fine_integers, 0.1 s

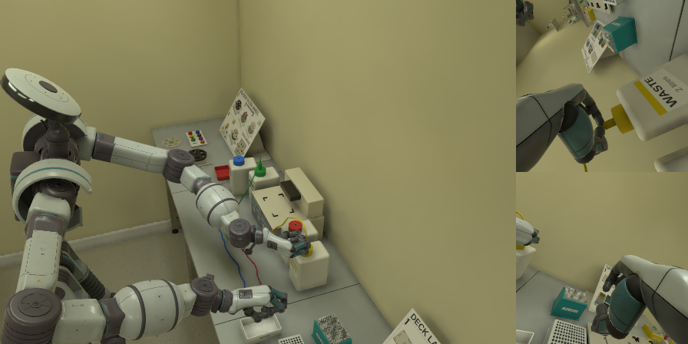R 597 -635 237, 52 -13 -84, 81 -22 54, 16, tips 24 32 133, 26 84 135, 9 54 93. L 834 -353 230, 98 17 -8, -18 98 -6, 0, tips 22 -46 134, 28 -66 136, 9 -55 84. Base. Camera 250 -1488 1394, 27 78 -56, 95 -33 0
59736,-63528,23666,21047,16170,4809,1614,2418,3248,13346,2569,8364,13527,870,5441,9298,83421,-35279,23031,-1898,16387,900,0,2220,-4551,13366,2780,-6621,13572,882,-5466,8377,0,0,0

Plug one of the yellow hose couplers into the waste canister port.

59901,-63566,23667,21050,16171,4810,1643,2412,3229,13363,2566,8409,13503,872,5436,9279,83579,-35140,22251,-1870,16415,952,21,2469,-5001,13164,2859,-6006,13306,882,-5473,8626,1,4,0
